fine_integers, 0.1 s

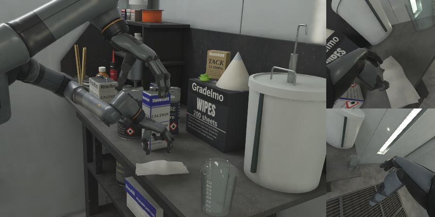R 596 38 401, 0 0 -100, 100 0 0, 96, tips 17 -13 122, 29 106 123, 6 107 125, -18 107 121. L 542 390 77, 12 5 -99, -92 -38 -13, 60, tips 17 -9 123, 27 -85 124, 6 -85 124, -13 -40 67. Camera 857 -715 598, -25 92 -30, 96 27 3
59615,3794,40069,-22198,-22221,16,9600,1683,-1269,12194,2906,10595,12350,560,10699,12462,-1797,10678,12109,54161,38963,7686,-25243,16815,-1059,5981,1662,-859,12346,2704,-8495,12443,560,-8484,12444,-1309,-4013,6679

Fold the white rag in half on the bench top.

59495,3775,40124,-22197,-22220,8,9600,1682,-1267,12195,2905,10594,12350,560,10697,12462,-1797,10676,12109,54104,39005,7661,-25232,16783,-1112,5973,1674,-859,12348,2692,-8511,12443,560,-8465,12442,-1329,-4060,6654
